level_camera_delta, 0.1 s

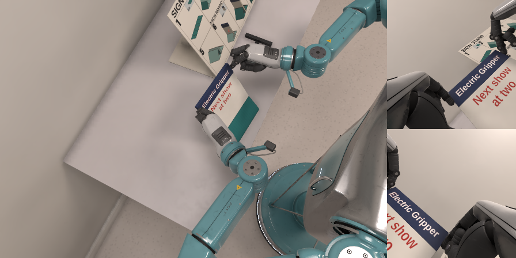R 50 801 468, -73 67 13, -65 -74 19, 0, tips 21 44 80, 18 44 123, 6 44 74. L -27 817 301, -32 82 47, 54 57 -62, 31, tips 15 -15 124, 15 -78 125, 6 -44 74. Base. Camera 973, -7 94 33, 100 8 0

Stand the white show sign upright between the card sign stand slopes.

R495503501500500500500t500500501i500497499m500500501 L498503505500501500501t500500500i501498500m500501499 B500500500
